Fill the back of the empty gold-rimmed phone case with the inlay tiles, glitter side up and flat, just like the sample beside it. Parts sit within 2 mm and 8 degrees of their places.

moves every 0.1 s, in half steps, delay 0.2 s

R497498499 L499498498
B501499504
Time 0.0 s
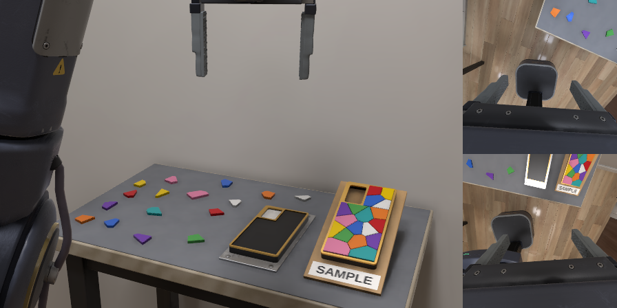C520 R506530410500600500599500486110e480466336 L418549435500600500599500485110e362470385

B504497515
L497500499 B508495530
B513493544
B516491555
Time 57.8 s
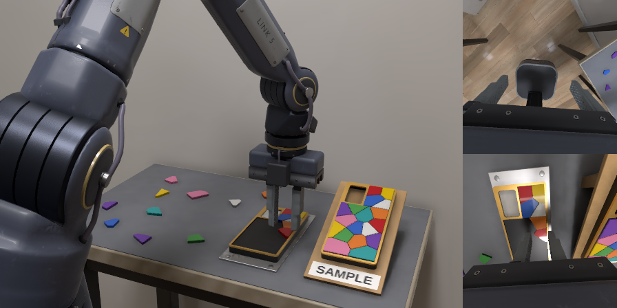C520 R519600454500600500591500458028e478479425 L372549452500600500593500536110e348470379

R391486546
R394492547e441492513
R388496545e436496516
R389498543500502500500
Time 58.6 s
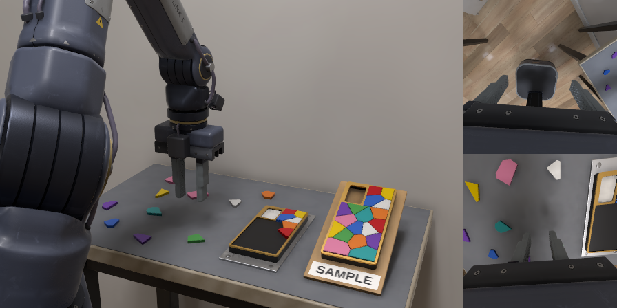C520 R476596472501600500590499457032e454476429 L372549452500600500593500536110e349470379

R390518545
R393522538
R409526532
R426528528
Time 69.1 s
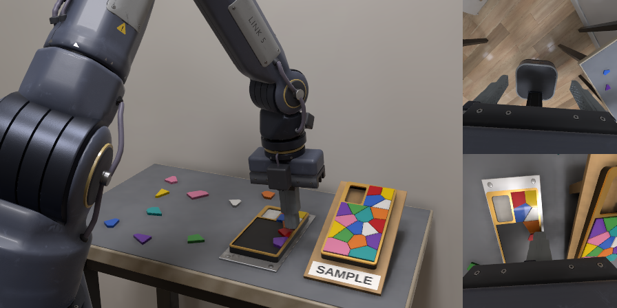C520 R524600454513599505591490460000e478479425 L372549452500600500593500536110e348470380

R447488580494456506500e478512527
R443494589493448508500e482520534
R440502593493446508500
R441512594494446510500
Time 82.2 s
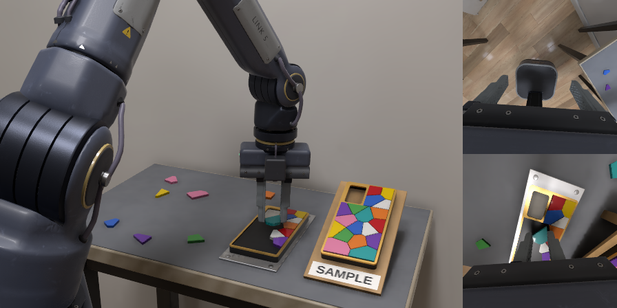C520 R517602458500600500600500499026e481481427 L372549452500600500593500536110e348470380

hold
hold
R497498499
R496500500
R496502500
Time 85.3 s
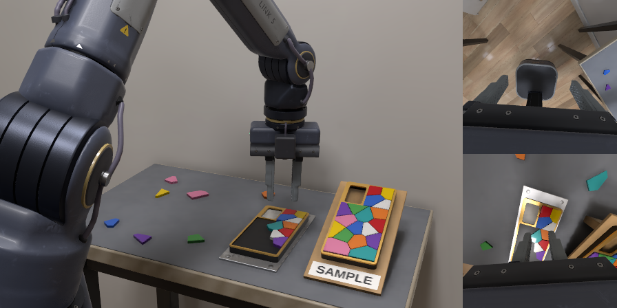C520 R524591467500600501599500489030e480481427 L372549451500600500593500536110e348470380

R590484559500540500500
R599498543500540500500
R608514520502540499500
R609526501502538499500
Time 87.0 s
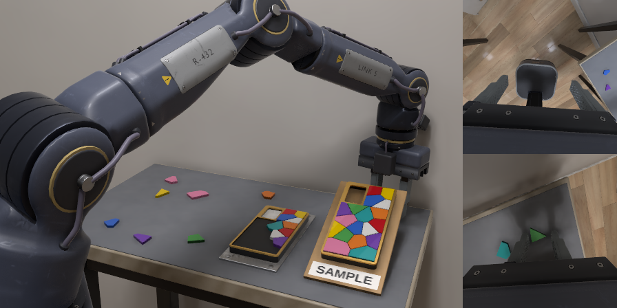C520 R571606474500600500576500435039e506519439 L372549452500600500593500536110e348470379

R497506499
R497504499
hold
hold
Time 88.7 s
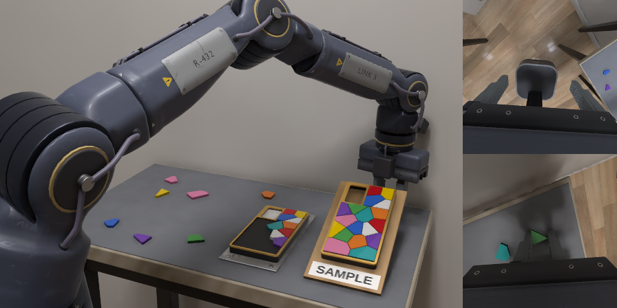C520 R570607474500600500576500435027e506519440 L372549452500600500593500536110e348470379

R443464530501478497500
R418462534500470496500
R403466531500464496500
R392474519500458496500
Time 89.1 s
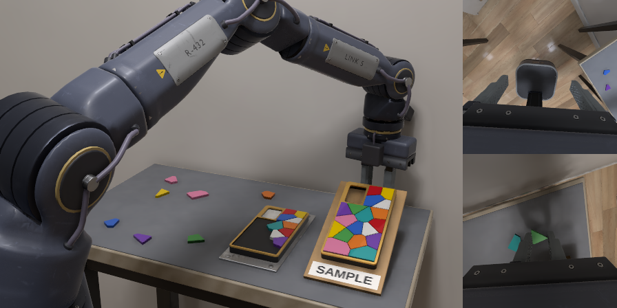C520 R562601479502600501583499444027e497510442 L372549452500600500593500536110e348470379

R391484503500454496500
R396490478497452495500
R397496459497452495500
R408502438497456495500
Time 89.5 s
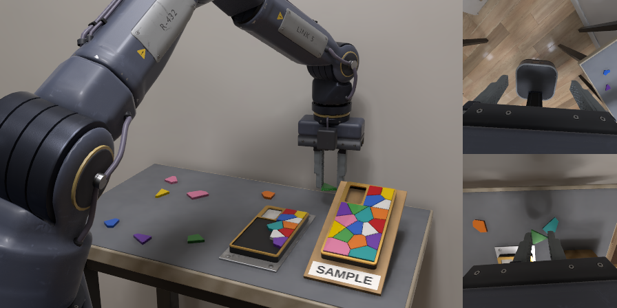C520 R540597482505600502596496472027e483494440 L372549452500600500593500536110e348470379

R422510426497460495500
R436514425498466496500
R454514438497474499500
R472516456497482499500
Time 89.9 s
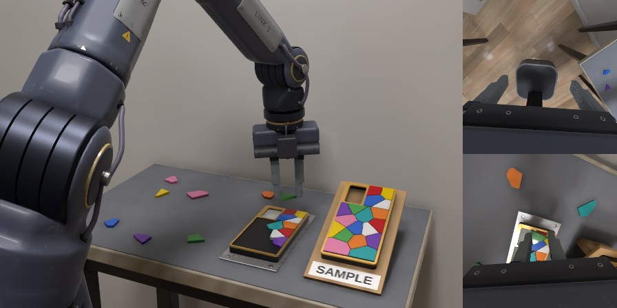C520 R521598470509600502600491503027e477482430 L372549451500600500593500536110e349470379

R487514475
R493508488500498500500
hold
R498498496500500500500
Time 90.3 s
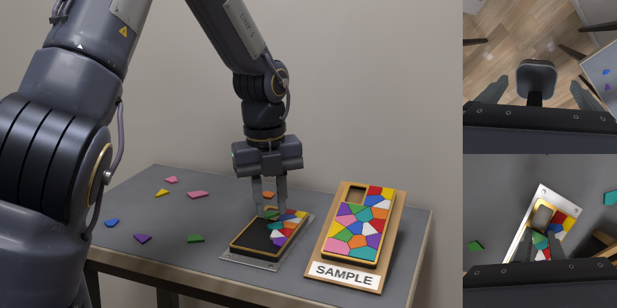C520 R516601462509600502599490514027e477481428 L372549452500600500593500536110e349470380

hold
hold
R502500499
R502502499
R502508499
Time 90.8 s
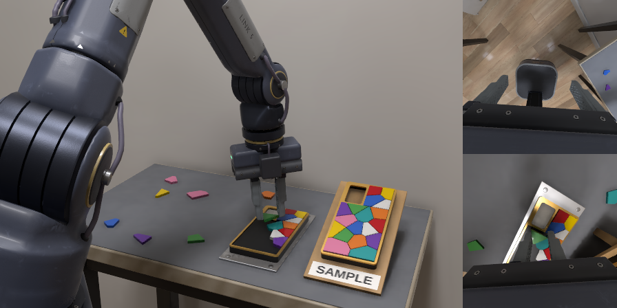C520 R516602462509600502598490514027e477481428 L372549452500600500593500536110e348470379

R499510498
R499508498
R500502500
R502500499
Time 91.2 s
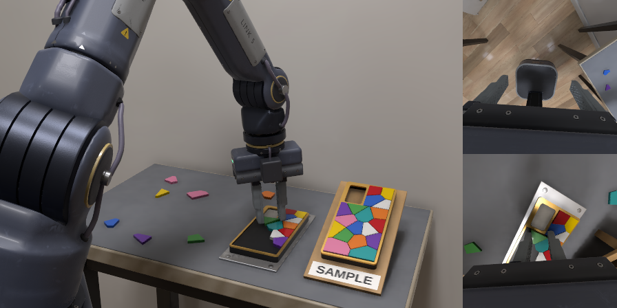C520 R516604462509600502599491514027e478482430 L372549452500600500593500536110e348470379

R504500500
hold
hold
hold
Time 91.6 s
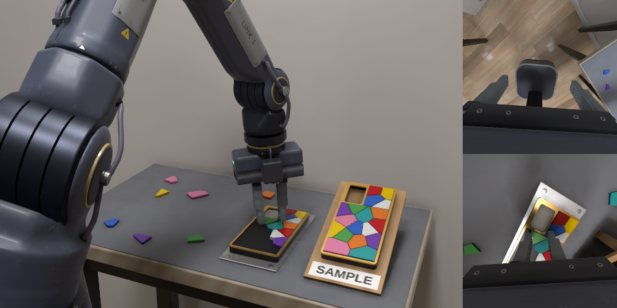C520 R517604462509600502599491514027e478482430 L372549451500600500593500536110e348470379

hold
hold
R499498498
R499498498500500500514
R499498498500500500506
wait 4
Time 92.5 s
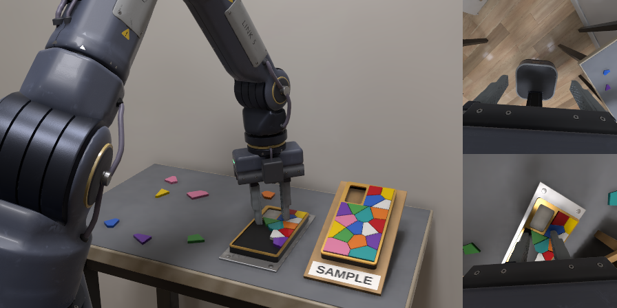C520 R517604462509600502599491514036e478482430 L372549452500600500593500536110e349470380

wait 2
R499488498
R496478497500502500508
R477470494500508500500
R449470489501516502500
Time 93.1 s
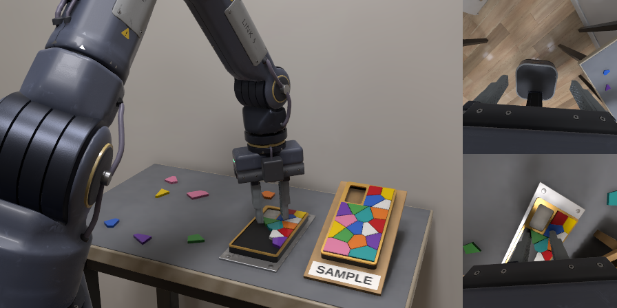C520 R517602462509600502599491514033e477481429 L372549452500600500593500536110e348470379

R412478483502528504500e450470479
R389486477503536505500e441472479
R375494478502542508500
R371500478502544508500
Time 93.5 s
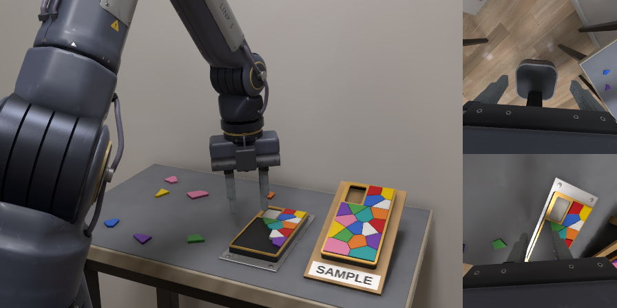C520 R501597460507600501600493496041e468475424 L372549452500600500593500536110e348470379

R369506479501544506500
R371512478499542507500
R389522482499536507500
R414532487500528504500
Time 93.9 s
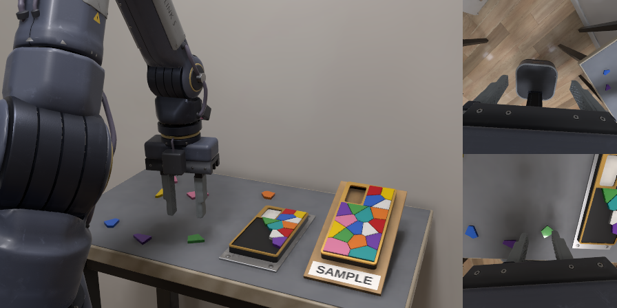C520 R474599456503600501594498465041e455472421 L372549452500600500593500536110e349470380

R446532492499518503500
R473526496499508503500
R492514497
R499504498501500502500
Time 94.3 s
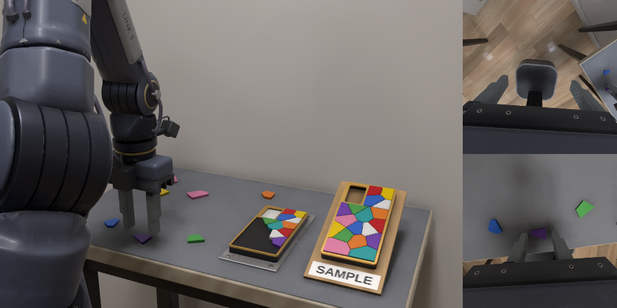C520 R461605454501600500588499452041e448475426 L372549452500600500593500536110e349470379

hold
hold
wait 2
R499502498
R499504498
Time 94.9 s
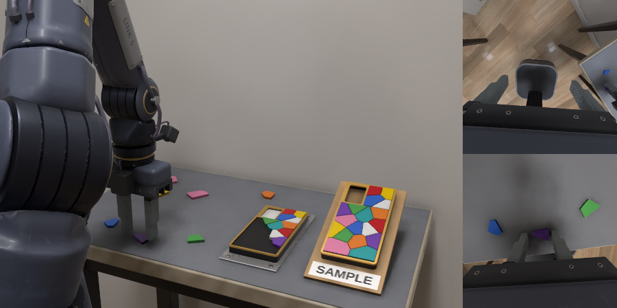C520 R461606454500600500588500452041e448475427 L372549452500600500593500536110e349470379

R501506497
R501506497
R501504497
hold
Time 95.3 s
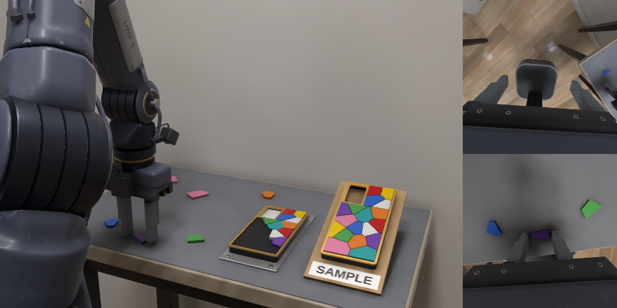C520 R461607454500600500588500452041e449476428 L372549452500600500593500536110e349470379

hold
R499498498500500500483
hold
hold
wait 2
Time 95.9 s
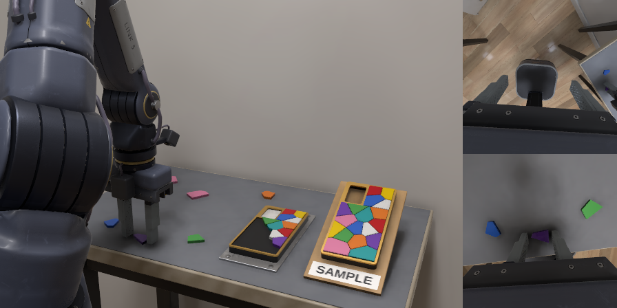C520 R461608454500600500588500452037e449476428 L372549452500600500593500536110e349470379

hold
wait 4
R504488500502502499500
R512476501502508499500
R533466503500522500500
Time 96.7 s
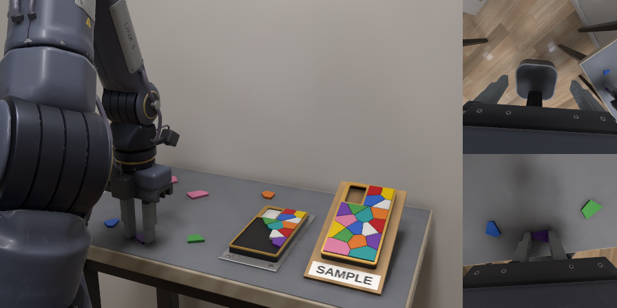C520 R461607454500600500587500451030e449476428 L372549452500600500593500536110e349470379

R556466507500534500500
R577468513500548500500
R592472515500558500500e515504508
R601480517500564500500
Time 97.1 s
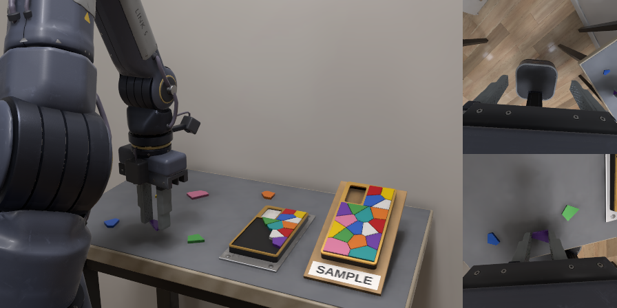C520 R472600456500600500574500432030e452473424 L372549451500600500593500536110e349470379

R605488515500564500500
R608496515500566500500
R603502516500562500500
R591510513502556499500
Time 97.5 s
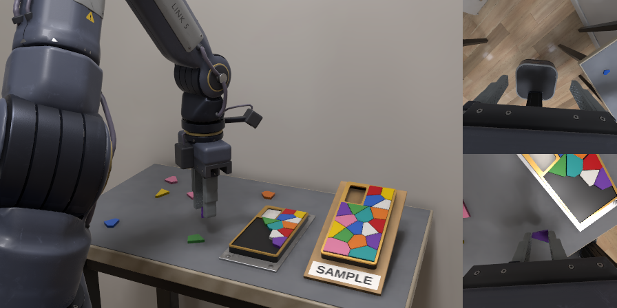C520 R494598460500600500535500406030e457477429 L372549452500600500593500536110e348470379

R573516509502544499500
R546518505501528497500
R523516501499514498500
R508510498500506500500
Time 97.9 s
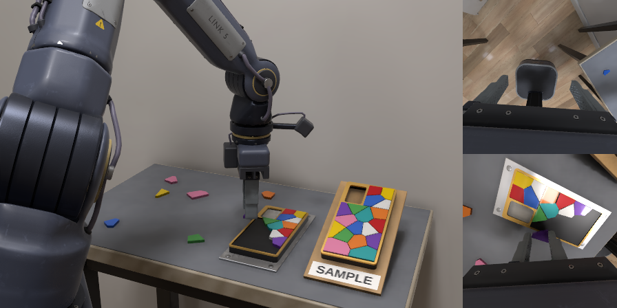C520 R510601462500600500503500400030e463485438 L372549452500600500593500536110e348470379

hold
hold
hold
hold
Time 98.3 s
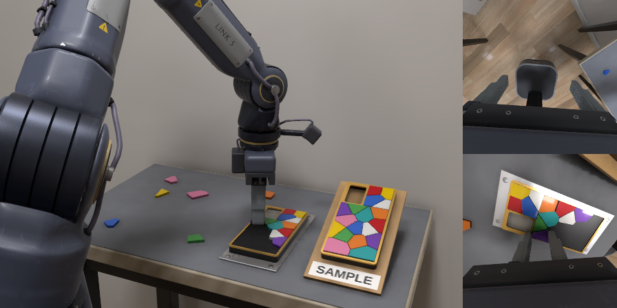C520 R511602462500600500500500400030e464486439 L372549452500600500593500536110e348470379

R498498501
R498500501
R498504501
R499506498
R499504498
R499502498
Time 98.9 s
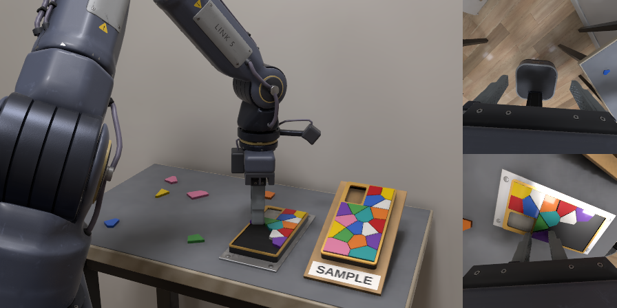C520 R511603463500600500500500400030e464487439 L372549452500600500593500536110e349470379

R500500500
R499498503
R499498503
hold
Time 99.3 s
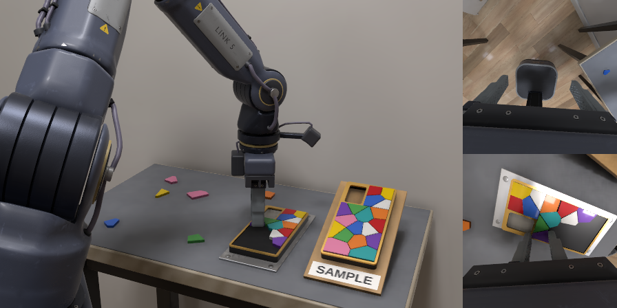C520 R511604463500600500500500400030e464487440 L372549451500600500593500536110e348470379

hold
hold
hold
R501498502502500499515
R501498502502500499507
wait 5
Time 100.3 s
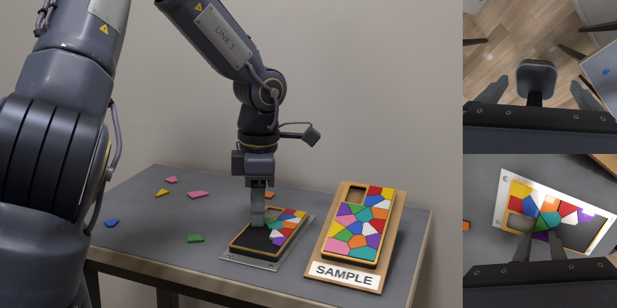C520 R511604463500600500500500400035e464487440 L372549452500600500593500536110e349470380

hold
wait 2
R497490499
R496480500500498500505
R485472515500492500500
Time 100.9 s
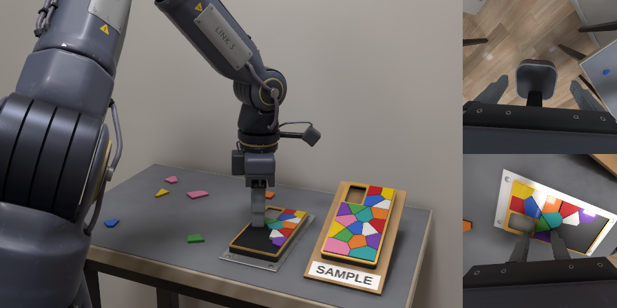C520 R511603463500600500500500400037e464487440 L372549452500600500593500536110e348470379

R469470535500482500500
R446476565500470500500e458502506
R430482589500458500505e452512516
R422488600500452500497e455520522
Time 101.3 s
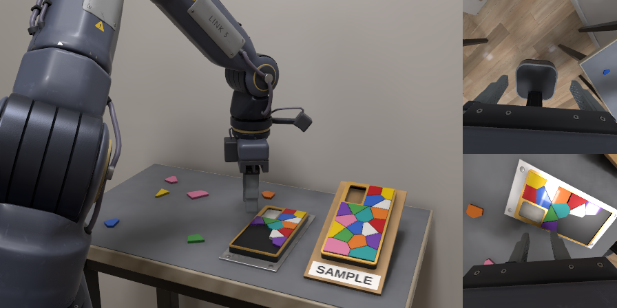C520 R505598471500600500513500401041e458485439 L372549451500600500593500536110e348470379

R421492603502452499500
R421500598502454499500
R420504597500454500500
R420512597500454500500
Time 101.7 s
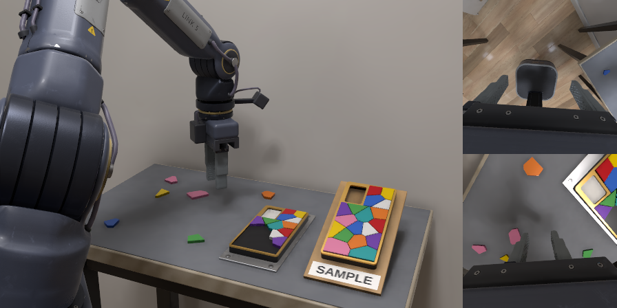C520 R488597493501600500546500411038e450490444 L372549452500600500593500536110e349470379

R423518597501454502500
R434524580503462501500
R446528565503468501500
R469526539502480499500
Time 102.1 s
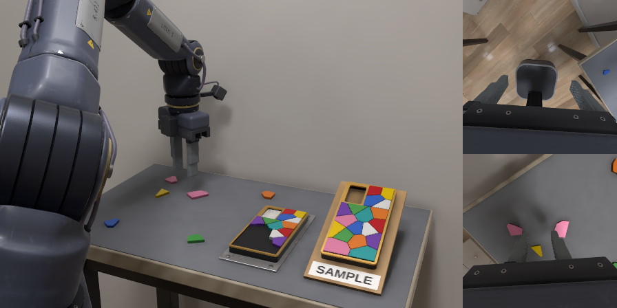C520 R472601513500600500572500430038e445501451 L372549452500600500593500536110e348470379

R487522518500490500500
R496512505
hold
hold
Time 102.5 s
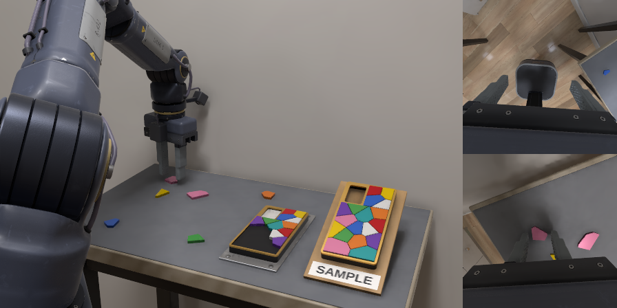C520 R468606518500600500578500438038e445508455 L372549452500600500593500536110e348470379

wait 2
R499500498
R501504497
R501506497
R500506496
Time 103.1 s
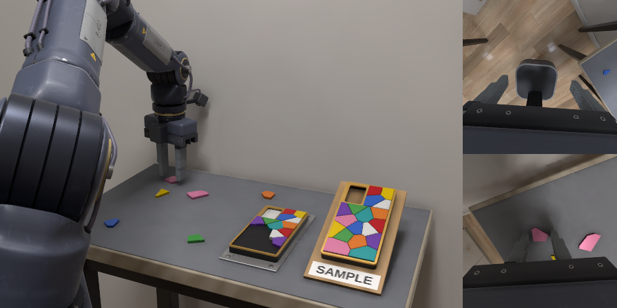C520 R468606519500600500578500437038e445508455 L372549452500600500593500536110e348470379

hold
R499500498
hold
R499498498502500499483
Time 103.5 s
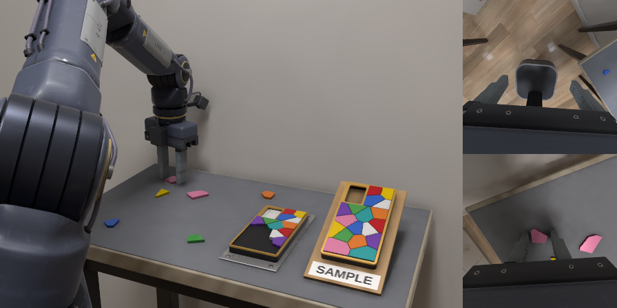C520 R468607518500600500578500437038e445508455 L372549452500600500593500536110e348470379

hold
hold
hold
hold
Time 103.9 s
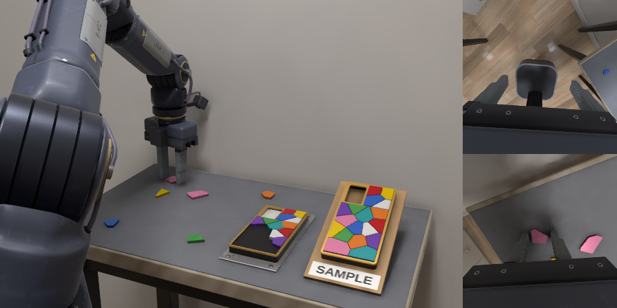C520 R468608518500600501578500437028e445508455 L372549452500600500593500536110e348470379

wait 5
R503484492500496500500e495496498
R509470484500492500500
R527458461502478499500
R544456438501464497500
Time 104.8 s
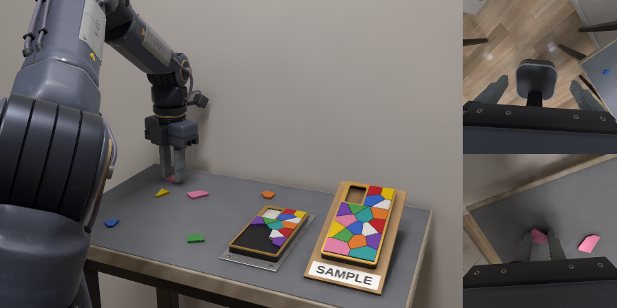C520 R469605517500600501580500440027e444506454 L372549452500600500593500536110e349470379

R559462415501450497500
R567472399500440496500
R571480390500436496500
R571484390500434496500
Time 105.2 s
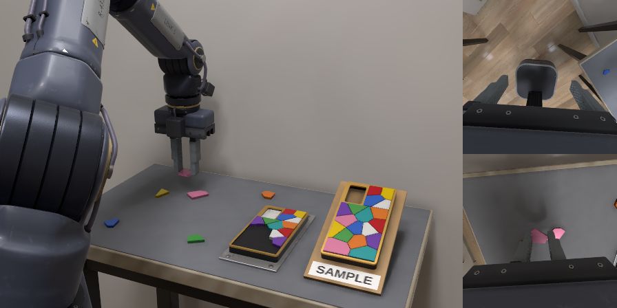C520 R481598501502600502595499469027e452491444 L372549452500600500593500536110e349470379

R570490393499434494500
R571496390499434494500
R569504391499436494500
R570508393499438494500
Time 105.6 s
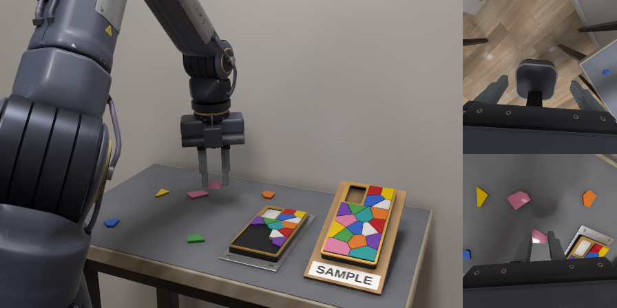C520 R496596478504600504598495517027e466480431 L372549452500600500593500536110e349470379

R564512403499442494500
R554516422500454496500
R533520451498470496500
R516520471499484498500
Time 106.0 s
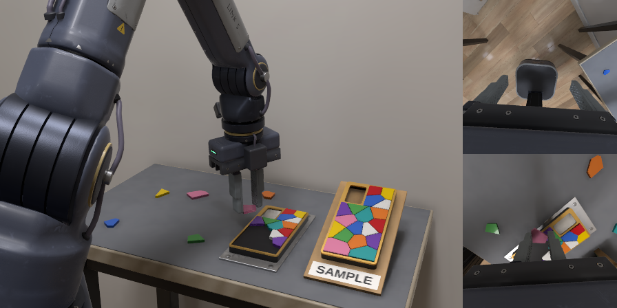C520 R509599459506600506584492554027e478476421 L372549451500600500593500536110e348470379

hold
R500502496
hold
hold
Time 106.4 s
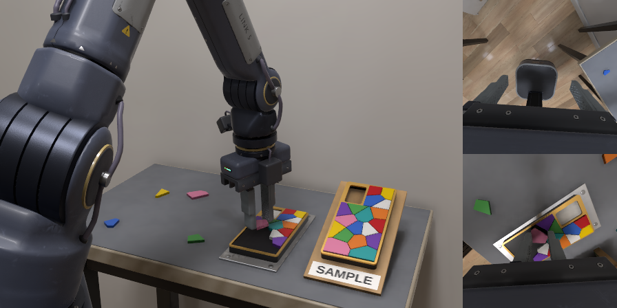C520 R511602456506600506579492560027e480477421 L372549452500600500593500536110e348470380

hold
R499500498
R500502500
R500506500
R498508501
R497506499
R498502501502498499500
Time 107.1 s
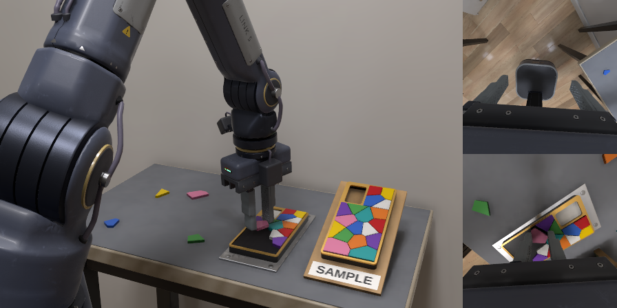C520 R511603456506600506579492560027e481478422 L372549452500600500593500536110e348470379

R498500501
R498498501500500500500
hold
hold
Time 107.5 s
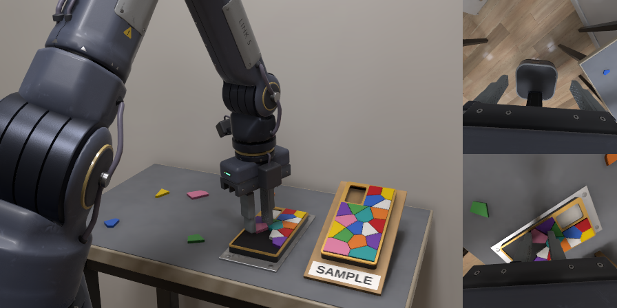C520 R511604456507600506579491561027e481478422 L372549452500600500593500536110e348470379

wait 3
R498498501500500500515
R498498501502500499505
hold
R497498499
